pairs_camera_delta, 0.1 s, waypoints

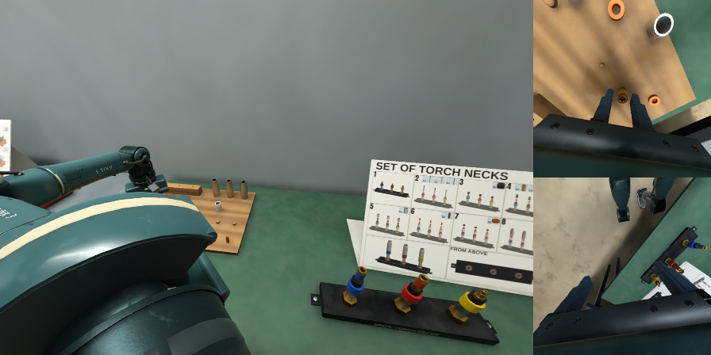R 326 154 29, 0 85 53, -64 -40 65, 110. L -388 115 651, 0 85 53, -83 30 -47, 30. Base. Head 50 32. Camera 486, 0 -85 -53

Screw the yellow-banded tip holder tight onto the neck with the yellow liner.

R: position x=+0 y=+0 z=+0 | L: position x=+0 y=+3 z=+2 | base forward=+1 left=+0 turn_left=+0.0 | head pan=-0.9 tilt=+0.0
